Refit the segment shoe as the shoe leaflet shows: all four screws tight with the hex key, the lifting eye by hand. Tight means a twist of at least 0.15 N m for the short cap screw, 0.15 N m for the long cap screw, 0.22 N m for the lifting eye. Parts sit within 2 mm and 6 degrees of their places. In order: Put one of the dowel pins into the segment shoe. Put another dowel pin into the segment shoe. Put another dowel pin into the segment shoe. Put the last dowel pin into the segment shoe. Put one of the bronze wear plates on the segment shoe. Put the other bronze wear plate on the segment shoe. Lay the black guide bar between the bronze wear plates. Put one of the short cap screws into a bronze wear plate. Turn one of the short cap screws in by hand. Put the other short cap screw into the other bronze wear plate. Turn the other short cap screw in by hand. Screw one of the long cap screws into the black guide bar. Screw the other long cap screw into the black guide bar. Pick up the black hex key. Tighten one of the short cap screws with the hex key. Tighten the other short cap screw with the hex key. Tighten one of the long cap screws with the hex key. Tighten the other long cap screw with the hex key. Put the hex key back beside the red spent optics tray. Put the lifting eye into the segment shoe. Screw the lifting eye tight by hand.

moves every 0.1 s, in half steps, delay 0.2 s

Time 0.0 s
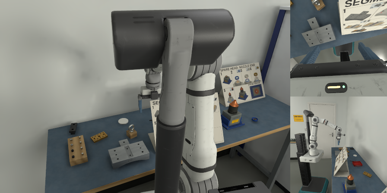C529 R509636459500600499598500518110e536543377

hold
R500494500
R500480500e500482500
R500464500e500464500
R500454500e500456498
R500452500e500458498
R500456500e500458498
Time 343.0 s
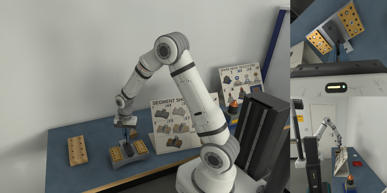C529 R475675452500600500401500512006e521545414

R500500500500610500500
R500500498500610500500
R500500498500610500500
R500500500498612502500
R500500500498612502500
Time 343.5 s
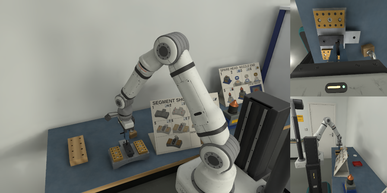C529 R475675452500600500467500594006e521545414

R500500500500612500500
R500500500500610500500
R500500500500610502500
R500500500498610502500
R500500500498612500500
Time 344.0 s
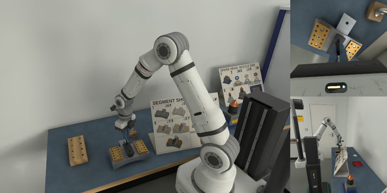C529 R475675452500600500565500576006e521545414

R500500500500612500500
R500500500500610500500
R500500500500610500500
R500500500500612500500
R500500500500612500500
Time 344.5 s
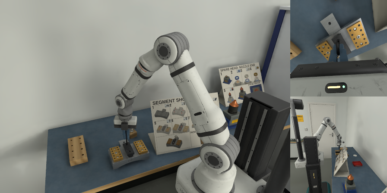C529 R475675452500600500598500483006e521545414

R500498500500610502500
R500498500500610502500
R500498500500612500500
R500498500500612500500
R500498500500610500500
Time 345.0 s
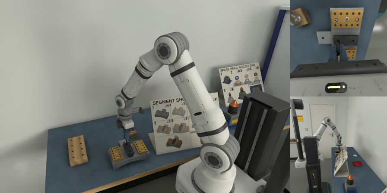C529 R475675452500600500544500410006e522545414

R500498500500602500500
R500498500500566500500
hold
hold
hold
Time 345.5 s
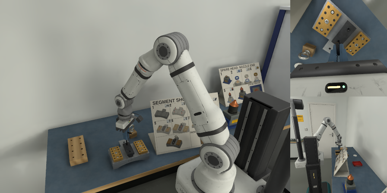C529 R475675452500600500456500410006e521545414

R502492500
R502486500500496500500
R502488500500470500500
R500496500500438500500
R498500500500412500500
